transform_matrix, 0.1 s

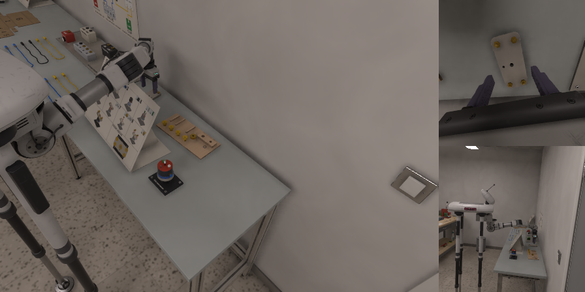R 887 117 60, 0 -1 -100, 13 99 -1, 72. Base. Camera -53 -735 935, 64 29 -71, 50 -86 10
matrix: -0.991 0.131 0.004 0.887 0.131 0.991 -0.008 0.117 -0.005 -0.007 -1.000 0.060; gripper: 0.072
base: 0.000 0.000 0.000

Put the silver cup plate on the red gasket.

matrix: -0.992 0.126 0.004 0.885 0.126 0.992 -0.008 0.117 -0.005 -0.007 -1.000 0.057
